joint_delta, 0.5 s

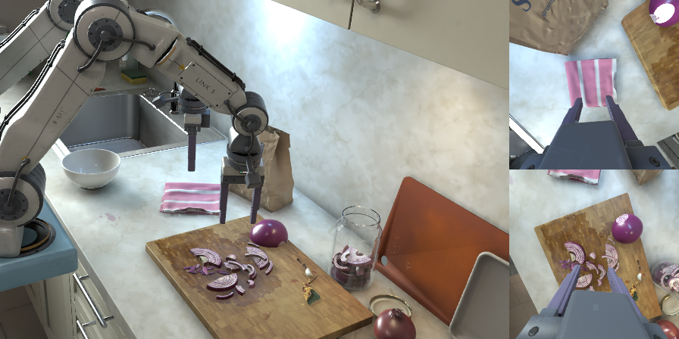R joints 18 24 105 10 51 -90, 689 -285 137, 6 13 -99, 91 -42 0, 51. L joints -19 37 87 0 56 -9, 742 23 114, 1 0 -100, -47 -88 0, 44. Torso joints 755. Camera 106 -1168 780, 51 73 -45, 84 -54 8

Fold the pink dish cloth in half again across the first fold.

R500500500500499500500 L562409589500506439506
